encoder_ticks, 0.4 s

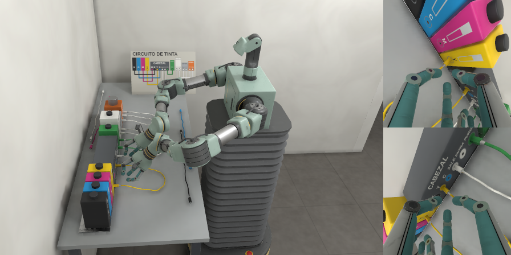R joints 78 0 -96 86 68 -99 -57, 597 87 113, 65 0 -76, -76 0 -65, 25, tips 0 -20 147, 17 11 147, -18 11 147. L joints 93 44 -117 111 56 -67 -72, 601 232 114, 65 -1 -76, 76 0 65, 24, tips 0 20 147, 18 -10 147, -18 -10 147. Torso joints 428. Base. Camera 473 1418 1181, -11 -82 -56, -99 10 4
2935,2050,956,3023,2821,917,1396,25,0,-20,147,17,11,147,-18,11,147,3104,2552,716,3307,2680,1285,1233,24,0,20,147,18,-10,147,-18,-10,147,428,0,0,2048

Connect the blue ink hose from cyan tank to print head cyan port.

2937,2050,958,3025,2830,914,1396,24,-1,-20,146,18,11,147,-18,11,147,3109,2551,714,3307,2692,1284,1228,24,0,20,146,18,-10,147,-18,-10,147,428,0,0,2048
